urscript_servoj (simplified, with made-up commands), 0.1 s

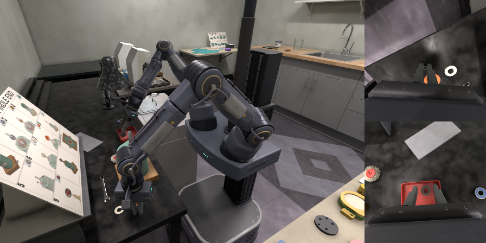R joints 68 36 57 121 -102 30 58, 475 -337 813, 54 0 -84, 0 -100 0, 40. L joints -16 52 -21 83 -6 47 66, 547 180 775, 0 1 -100, 86 -51 0, 9. Torso joints 439. Base. Camera 609 622 1366, -41 -77 -49, -88 48 0
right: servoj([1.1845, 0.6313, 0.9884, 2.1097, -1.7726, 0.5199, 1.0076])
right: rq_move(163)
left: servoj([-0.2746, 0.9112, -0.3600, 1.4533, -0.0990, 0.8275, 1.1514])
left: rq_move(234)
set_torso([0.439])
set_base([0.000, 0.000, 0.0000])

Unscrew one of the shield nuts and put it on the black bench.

right: servoj([1.1840, 0.6306, 0.9885, 2.1092, -1.7702, 0.5200, 1.0060])
left: servoj([-0.2734, 0.9179, -0.3595, 1.4533, -0.0975, 0.8198, 1.1534])
left: rq_move(255)
set_base([0.000, 0.000, -0.0001])
